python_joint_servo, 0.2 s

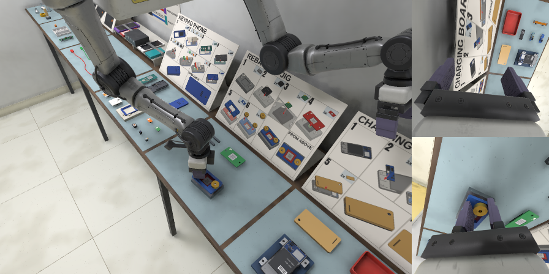R joints -16 -10 -17 95 -14 -82 152, 274 -60 48, 1 1 -100, -70 72 0, 29. L joints 31 6 -1 90 6 -99 0, 617 273 329, 38 0 -93, 0 -100 0, 94. Torso joints 598. Base. Camera 683 -358 747, -54 43 -73, 62 79 0
right.servo_j([-0.277, -0.182, -0.299, 1.655, -0.243, -1.429, 2.646])
right.gripper.move(0.029)
left.servo_j([0.533, 0.104, -0.009, 1.577, 0.104, -1.723, 0.007])
left.gripper.move(0.094)
torso.move(0.598)
base.move(0.000, 0.000, 0.000)

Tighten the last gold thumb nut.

right.gripper.move(0.026)
